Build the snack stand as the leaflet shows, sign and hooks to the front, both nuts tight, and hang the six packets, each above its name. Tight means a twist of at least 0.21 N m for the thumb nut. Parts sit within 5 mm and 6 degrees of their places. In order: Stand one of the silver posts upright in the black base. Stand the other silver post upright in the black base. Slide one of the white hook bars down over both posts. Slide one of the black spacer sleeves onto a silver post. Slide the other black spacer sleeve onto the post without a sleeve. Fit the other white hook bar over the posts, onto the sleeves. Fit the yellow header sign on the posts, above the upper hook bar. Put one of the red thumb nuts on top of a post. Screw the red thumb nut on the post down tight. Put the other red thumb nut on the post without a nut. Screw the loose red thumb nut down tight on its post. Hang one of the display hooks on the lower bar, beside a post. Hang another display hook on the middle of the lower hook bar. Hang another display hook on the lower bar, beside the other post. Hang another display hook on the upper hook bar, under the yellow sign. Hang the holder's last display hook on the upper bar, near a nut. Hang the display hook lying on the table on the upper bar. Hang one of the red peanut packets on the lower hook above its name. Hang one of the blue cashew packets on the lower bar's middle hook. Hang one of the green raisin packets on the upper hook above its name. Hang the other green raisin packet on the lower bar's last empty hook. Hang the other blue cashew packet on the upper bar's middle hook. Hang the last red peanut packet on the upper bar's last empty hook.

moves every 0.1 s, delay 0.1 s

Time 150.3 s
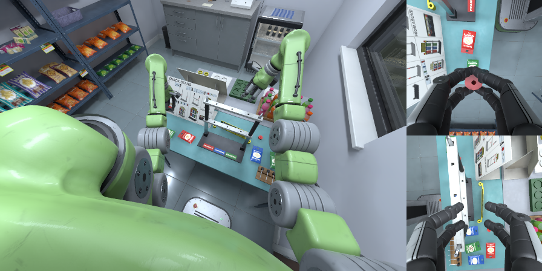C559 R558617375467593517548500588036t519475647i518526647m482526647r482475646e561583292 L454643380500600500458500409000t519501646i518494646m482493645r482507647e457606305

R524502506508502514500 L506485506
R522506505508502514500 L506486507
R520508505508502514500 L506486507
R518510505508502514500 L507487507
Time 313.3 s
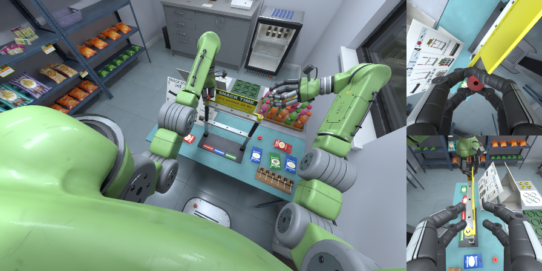C559 R575602356426557536544500590030t519477646i518523647m482523647r482477647e582593272 L506629383500600500513500401000t520500642i518494645m482498643r482510645e479587314

L500497497500504500500
L500497498500503500500
L500497498500503500500
L500497497500503500500
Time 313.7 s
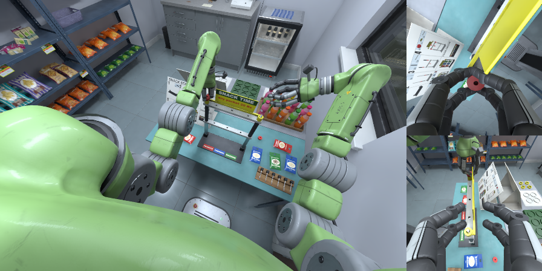C559 R575602356426557536544500590030t519477646i518523647m482523647r482477647e582593272 L506629383500600499509499400000t520500642i518494645m482498643r482510645e479587314

L500497497501504500500
hold
L500497497500503500500
L500497497500503500500
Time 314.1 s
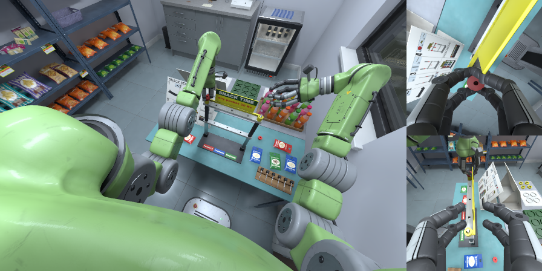C559 R575602356426557536544500590030t519477646i518523647m482523647r482477647e582593272 L506629383500600500505500400000t520500642i518494645m482498643r482510645e479587314

L500497498500504500500
L500497498500504500500
L500497497500503499500
L500497497500503499500
